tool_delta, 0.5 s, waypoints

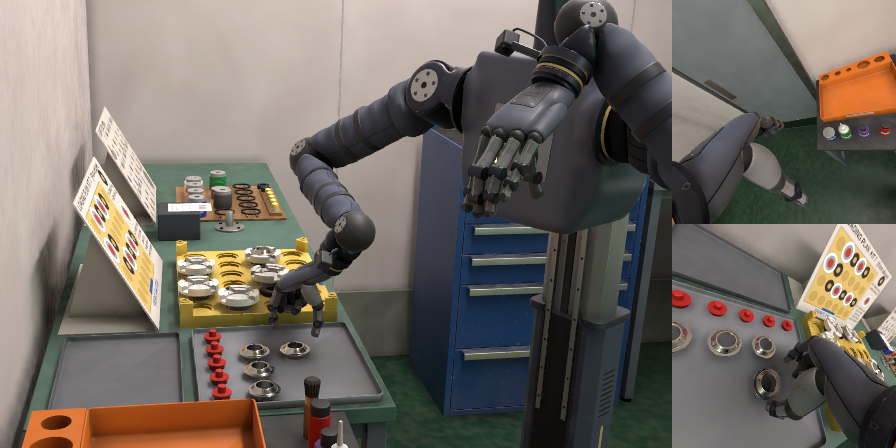R -54 644 1508, 0 100 0, -94 0 35, 43, tips 15 7 124, 15 86 125, 6 44 74, -10 41 66, -21 39 59. L 208 252 1000, 0 100 0, 76 0 65, 96, tips 15 12 123, 21 -106 124, 4 -106 125, -13 -107 122, -28 -104 102. Base. Camera 1524, 1 28 96, 100 -3 0

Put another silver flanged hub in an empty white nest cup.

R503497512500500500500t500500500i500500500m500500500r500500500l500500499 L500501499 B500500500
